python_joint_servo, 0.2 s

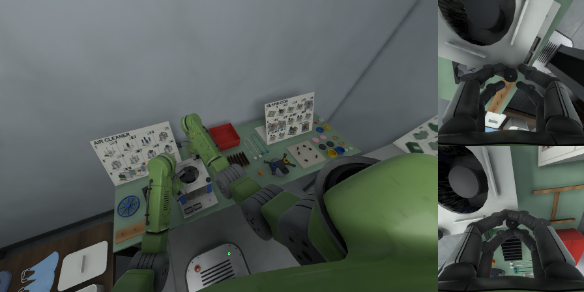R joints -12 30 17 56 134 128 151, 603 -83 175, 0 0 -100, 100 -8 0, 0, tips 18 -8 146, 18 0 143, -18 6 147, -18 1 144. L joints -21 1 16 100 108 161 153, 433 64 174, 0 0 -100, -92 -40 0, 20, tips 18 18 146, 18 -18 147, -18 -18 147, -18 18 146. Torso joints 848. Base. Head -21 52. Camera 103 -25 888, 58 -22 -78, -35 -94 0
right.servo_j([-0.210, 0.515, 0.288, 0.983, 2.346, 2.241, 2.631])
right.gripper.move(0.000)
right.move_thumb(0.018, -0.008, 0.146)
right.move_index(0.018, 0.000, 0.143)
right.move_middle(-0.018, 0.006, 0.147)
right.move_ring(-0.018, 0.001, 0.144)
left.servo_j([-0.365, 0.019, 0.287, 1.747, 1.890, 2.813, 2.670])
left.gripper.move(0.020)
left.move_thumb(0.018, 0.018, 0.146)
left.move_index(0.018, -0.018, 0.147)
left.move_middle(-0.018, -0.018, 0.147)
left.move_ring(-0.018, 0.018, 0.146)
torso.move(0.848)
base.move(0.000, 0.000, 0.000)
head.move(-0.360, 0.901)

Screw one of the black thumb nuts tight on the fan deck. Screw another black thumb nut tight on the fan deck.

right.servo_j([-0.206, 0.522, 0.283, 0.977, 2.348, 2.229, 2.630])
right.move_thumb(0.018, 0.018, 0.131)
right.move_index(0.018, -0.027, 0.123)
right.move_middle(-0.018, -0.030, 0.120)
right.move_ring(-0.018, 0.031, 0.121)
left.servo_j([-0.368, 0.028, 0.280, 1.742, 1.895, 2.808, 2.677])
left.move_thumb(0.019, 0.017, 0.146)
left.move_middle(-0.018, -0.017, 0.147)
left.move_ring(-0.018, 0.017, 0.147)
head.move(-0.359, 0.901)
